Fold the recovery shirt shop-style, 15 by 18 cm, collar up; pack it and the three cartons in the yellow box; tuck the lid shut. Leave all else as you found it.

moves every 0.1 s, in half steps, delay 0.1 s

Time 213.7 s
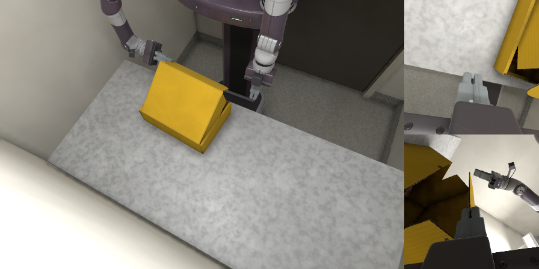C565 R456714432584500446540432562002e412645467 L535710384486596477410497543004e546586406

R498508498485500509500
R500504498489502509500
R500502498490502507500
hold
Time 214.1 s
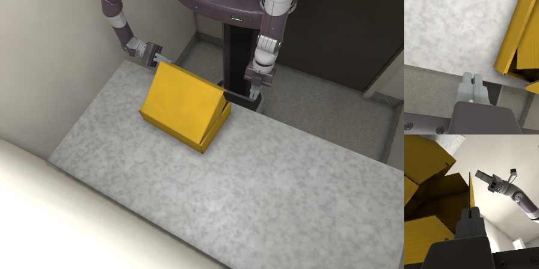C565 R455716432584500445544441568002e413647467 L535710384486596477410497543004e546586406

R502500500496500502500
hold
hold
R502500502 L498496500
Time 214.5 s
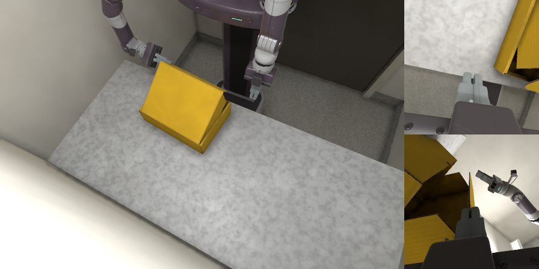C565 R455716431584500446545443569002e413648467 L535710384486596477410497543004e546586406

R502500502496500502500 L494494502500502498500
R502502500494500502500 L490488505500506496500
R502504500492500505500 L484482507502510494500
R502508502490500507500 L477476512503514492500
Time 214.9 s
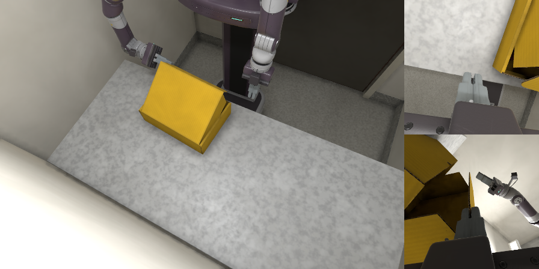C565 R455717431584500446545445570002e413648467 L533708384488597478411499546004e545584407

R502510502488500507500 L469476518505516492497
R502510502487500509500 L464476525508516493500
R502510500487500509500 L460478531510516493500
R502512500487500509500 L458482535510518493500
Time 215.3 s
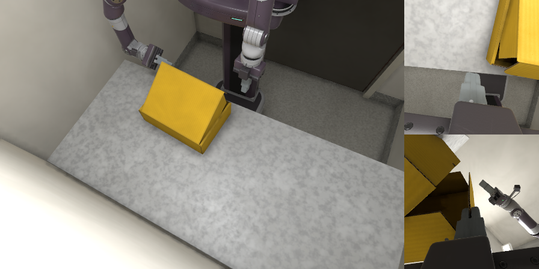C565 R455719431584500446548453574002e413651467 L526703388491598483417502556000e540580414

R502512500487500509500 L459486539510518495500
R502510500489500509500 L461490539510518495500
R500510498487500509500 L461496539510520495500
R500510498487500509500 L460498535508518495500
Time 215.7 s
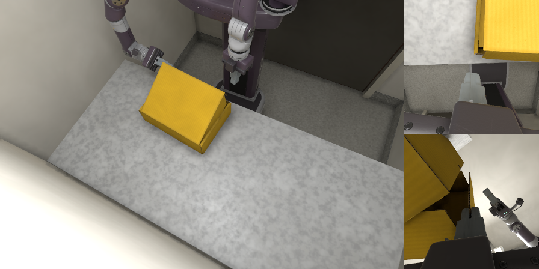C565 R455722431584500446550462578002e414653467 L517700396494599491426502567000e535577420

R502512498489500509500 L458498529508516495500
R502512498489500509500 L456500525508514497500
R500510498487500509500 L458504525506510498500
R500510498487500509500 L460508523504508498500
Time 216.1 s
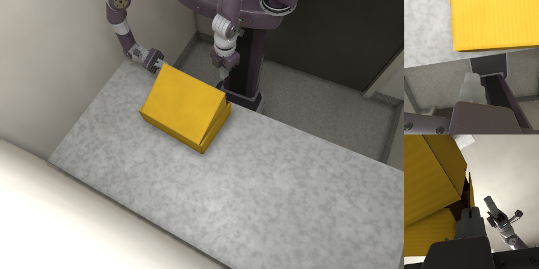C565 R455724430584500446552473581002e414656467 L507700402497600497434501575000e529578423

R502510500488502507500 L461510521504506498500
R502508500492502505500 L469510518504502498500
R502504500496500502500 L475508514
R502502500496500502500 L485506509502498500500
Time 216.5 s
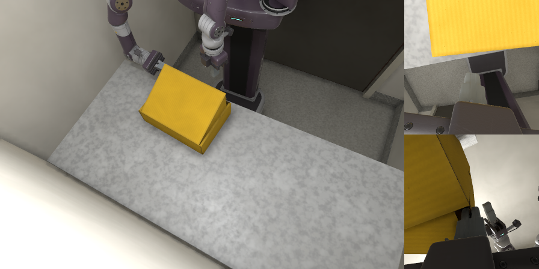C565 R455727430584500446553480582002e415659467 L499702406500600499436501577000e522581424

R502502502 L492504507
L498502504
hold
hold
hold
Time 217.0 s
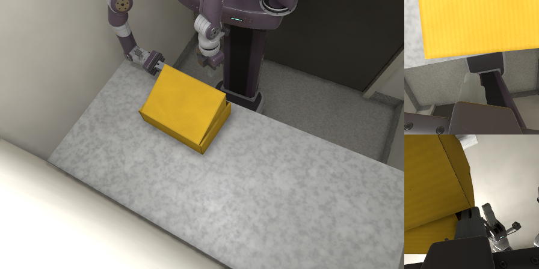C565 R455727430584500446553481582002e415659467 L497703407500600500436500577000e520582425

hold
L504498500
hold
L504500500
hold
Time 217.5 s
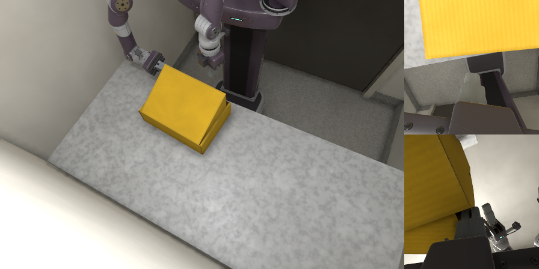C565 R455727430584500446553481582002e415659467 L497703407500600500436500577000e520582424

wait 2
R502500502
R502502502496500502500
R502506502494500502500
R504508502494500502500
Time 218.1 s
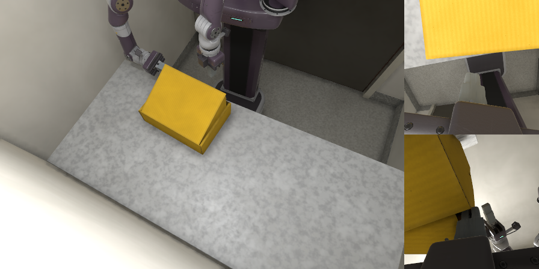C565 R455728430584500446554482582002e415660467 L498703407500600500436500577000e520582424

R502506502496500502500
R502506502496500502500
R502504502494500502500
R502502502
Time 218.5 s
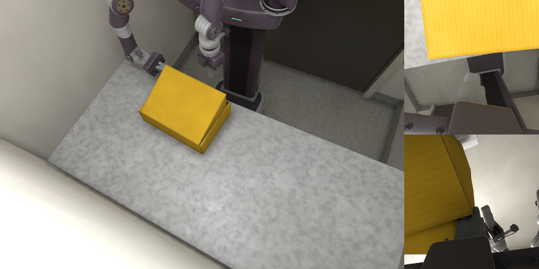C565 R455730430584500446554485583002e415662467 L498703407500600500436500577000e520582424

R502500502
R502500502
hold
hold
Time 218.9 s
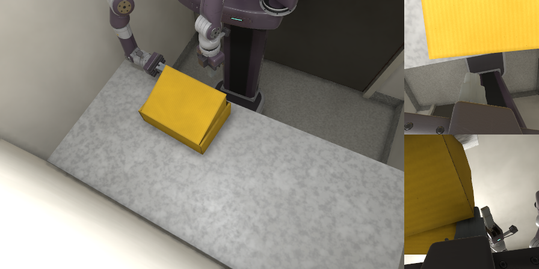C565 R455730430584500446554486583002e415663467 L498703407500600500436500577000e520582424

L496498500
L486498499
L472500496
L459502493
L451508491
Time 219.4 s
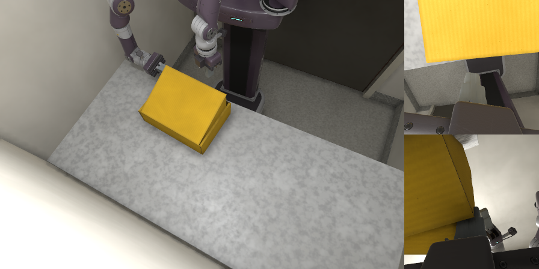C565 R455730430584500446554486583002e415663467 L494703406500600500436500577000e518583424

L449514492
L455518491
L463520493
L473522494
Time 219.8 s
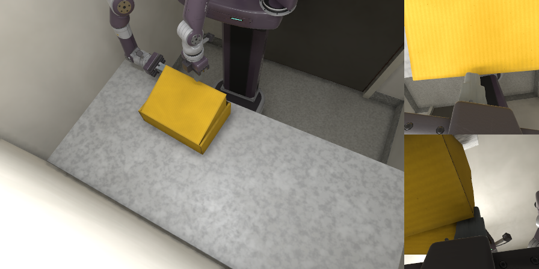C565 R455730430584500446554486583002e415663467 L483707404501600500436501577000e511588423

L486524497
L494524500
L500524502
L502520502
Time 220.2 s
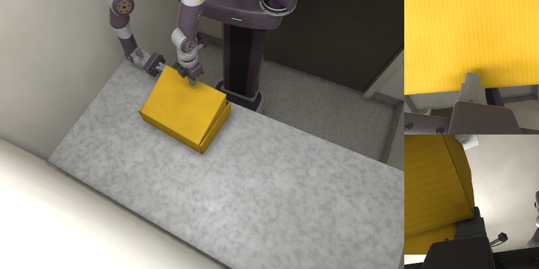C565 R455730430584500446554486583002e415663467 L478712403501600500436500577000e507594422

L504514502
L502510500
L502508500
L502508502
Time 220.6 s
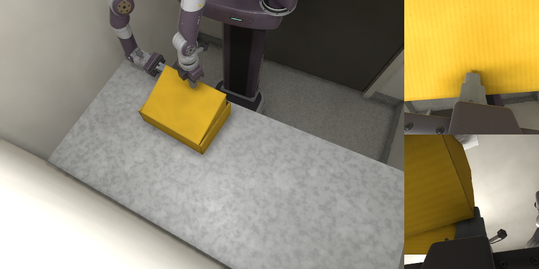C565 R455730430584500446554486583002e415663467 L478716403500600500436500577000e505597421

L502506502
L504502500
R502498500498500502500
hold
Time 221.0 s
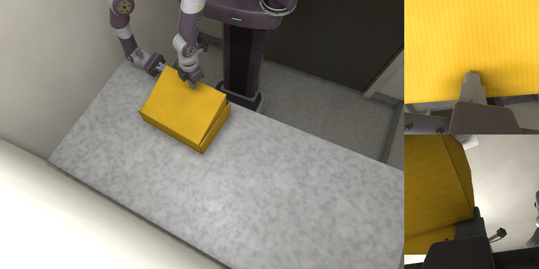C565 R455730431584500446554486583002e415663468 L478717403500600500436500577000e505598420

hold
R504496502498500502514 L504502502
R504496504498500502507 L504504502
R504494504
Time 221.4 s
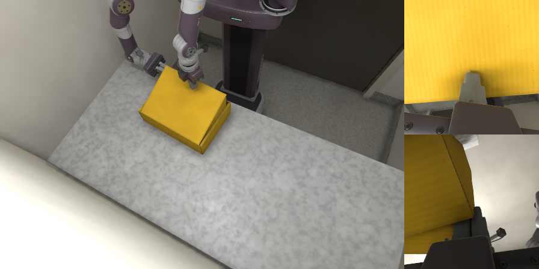C565 R455730431584500446554487583015e415663467 L478717403500600500436500577000e505598420

R504496504 L504502504
R502496504500500500500
R498496506
R493496511
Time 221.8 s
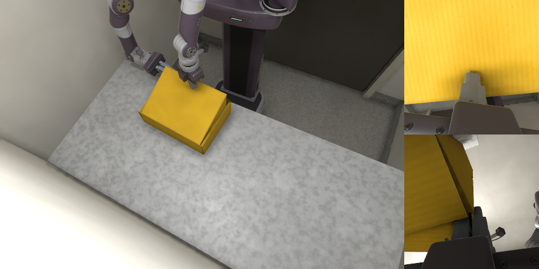C565 R455730431584500446554487583009e415662468 L478718404500600500436500577000e505598420

R487498513
R481498515
R477498518 L502500500
R471494520 L502502500
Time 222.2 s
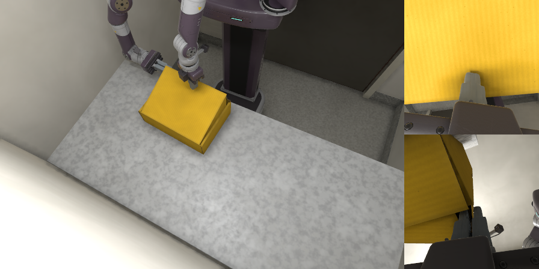C565 R451729434584500446554487583008e414662471 L478718404500600500436500577000e505598420

R469488520
R471482518 L502504500
R473478516
R481478511 L502504502
